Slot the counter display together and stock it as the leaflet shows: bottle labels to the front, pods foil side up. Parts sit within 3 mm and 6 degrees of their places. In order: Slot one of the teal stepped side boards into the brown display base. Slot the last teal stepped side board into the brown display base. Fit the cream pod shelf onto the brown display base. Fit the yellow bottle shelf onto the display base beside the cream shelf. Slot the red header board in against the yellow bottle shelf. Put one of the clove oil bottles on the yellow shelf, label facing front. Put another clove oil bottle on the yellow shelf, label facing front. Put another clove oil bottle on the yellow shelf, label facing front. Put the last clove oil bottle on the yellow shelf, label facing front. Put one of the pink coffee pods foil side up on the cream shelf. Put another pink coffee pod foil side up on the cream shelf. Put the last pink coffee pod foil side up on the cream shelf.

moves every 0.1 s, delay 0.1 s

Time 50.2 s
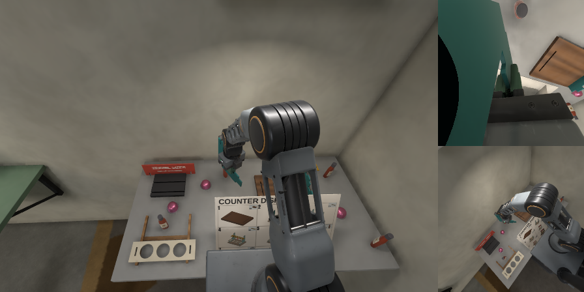C547 R514670368500600500586501551004e526560311

R553500494500521499500
R553504494500521500500
R552512494500521500500
R547521495500519499500
R536533496500514499500
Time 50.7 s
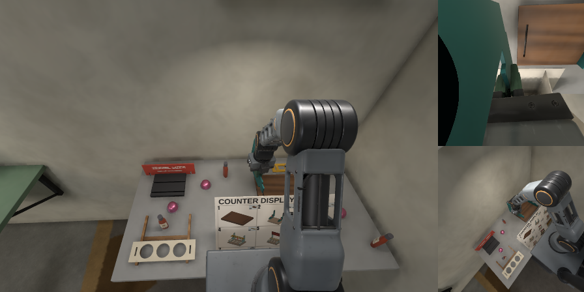C547 R542673364499600499599501514004e540558310

R524541498500509499500
R512539499
R503530499500501500500
R500516500
R500505501
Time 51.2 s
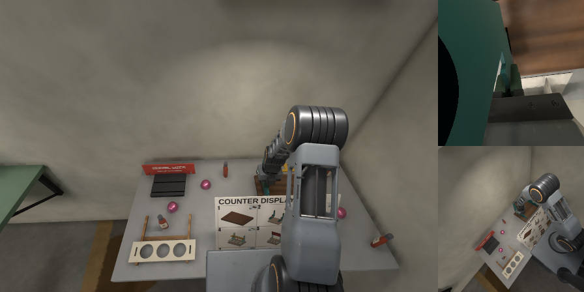C547 R551690363500600498600500503004e546568320

hold
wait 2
R500500499
hold
R500502499
R500504500
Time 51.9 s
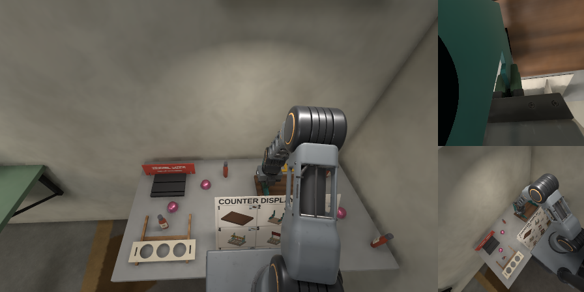C547 R551691363500600499600500503004e546569320

R500506500
R500505500
R500505500
R500506500
R500506500
